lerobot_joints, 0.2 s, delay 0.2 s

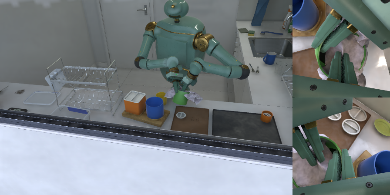R joints 62 -12 -83 99 44 -89 47, 365 251 182, 50 60 -63, 86 -28 42, 5. L joints 8 68 -1 139 117 -104 -8, 325 272 177, 13 -36 -92, -99 -5 -13, 3. Torso joints 377. Base. Camera 1330 998 994, -55 -60 -57, -70 71 -7
{"right_j1.pos": 61.6, "right_j2.pos": -11.6, "right_j3.pos": -83.4, "right_j4.pos": 99.2, "right_j5.pos": 44.1, "right_j6.pos": -89.5, "right_j7.pos": 47.1, "right_grip.pos": 4, "left_j1.pos": 7.7, "left_j2.pos": 68.4, "left_j3.pos": -1.4, "left_j4.pos": 138.5, "left_j5.pos": 117.1, "left_j6.pos": -103.6, "left_j7.pos": -8.2, "left_grip.pos": 3, "t1.pos": 377.1, "forward.pos": 0.0, "left.pos": 0.0, "turn_left.pos": 0.0}

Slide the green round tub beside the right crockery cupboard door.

{"right_j1.pos": 61.7, "right_j2.pos": -11.3, "right_j3.pos": -83.5, "right_j4.pos": 99.5, "right_j5.pos": 44.6, "right_j6.pos": -89.6, "right_j7.pos": 46.6, "right_grip.pos": 0, "left_j1.pos": 7.6, "left_j2.pos": 68.6, "left_j3.pos": -1.0, "left_j4.pos": 138.5, "left_j5.pos": 117.1, "left_j6.pos": -103.6, "left_j7.pos": -8.1, "left_grip.pos": 0, "t1.pos": 377.1, "forward.pos": 0.0, "left.pos": 0.0, "turn_left.pos": 0.0}
